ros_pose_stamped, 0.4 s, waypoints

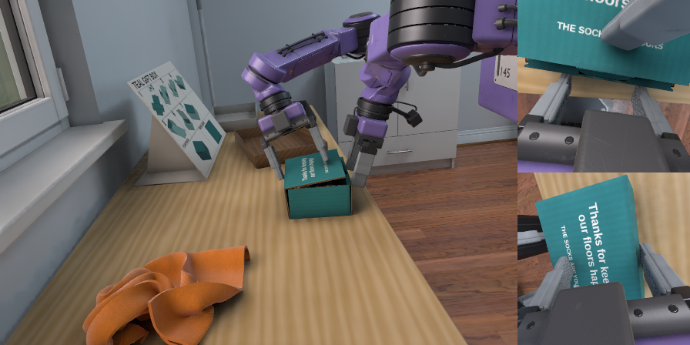R 499 -115 859, -30 36 -88, 94 -4 -34, 90. L 391 -107 835, 29 -2 -96, -4 -100 0, 80. Base. Camera 535 733 1172, 6 -93 -35, -99 -3 -11
right_pose: {position: {x: 0.4994, y: -0.1146, z: 0.8588}, orientation: {x: -0.722, y: -0.649, z: -0.008, w: 0.241}}
right_gripper: {position: 0.0900}
left_pose: {position: {x: 0.3913, y: -0.1065, z: 0.8348}, orientation: {x: 0.989, y: -0.022, z: 0.146, w: 0.004}}
left_gripper: {position: 0.0801}
base: {forward: 0.0000, left: 0.0000, turn_left: 0.000}

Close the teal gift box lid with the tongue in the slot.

right_pose: {position: {x: 0.5019, y: -0.1140, z: 0.8543}, orientation: {x: -0.722, y: -0.642, z: 0.013, w: 0.258}}
right_gripper: {position: 0.0899}
left_pose: {position: {x: 0.3938, y: -0.1068, z: 0.8347}, orientation: {x: 0.989, y: -0.021, z: 0.148, w: 0.004}}
base: {forward: 0.0001, left: 0.0000, turn_left: 0.000}
